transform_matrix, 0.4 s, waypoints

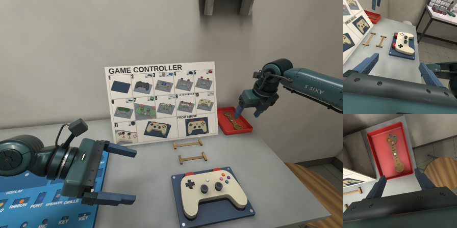R 612 -302 90, 27 4 -96, 13 -99 0, 77. L 327 97 126, 14 -85 -50, -99 -16 0, 110. Base. Head 0 36. Camera 117 0 447, 81 0 -58, 0 -100 0
right matrix: 0.953 0.129 0.274 0.612 0.124 -0.992 0.035 -0.302 0.277 0.000 -0.961 0.090; gripper: 0.077
left matrix: 0.081 -0.987 0.140 0.327 -0.494 -0.162 -0.854 0.097 0.866 0.000 -0.500 0.126; gripper: 0.110
base: 0.000 0.000 0.000
head: -0.001 0.620

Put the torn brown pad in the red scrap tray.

right matrix: 0.977 0.032 0.212 0.542 0.030 -0.999 0.010 -0.321 0.213 -0.004 -0.977 0.119; gripper: 0.110
left matrix: 0.081 -0.987 0.141 0.327 -0.494 -0.163 -0.854 0.097 0.865 0.000 -0.501 0.126
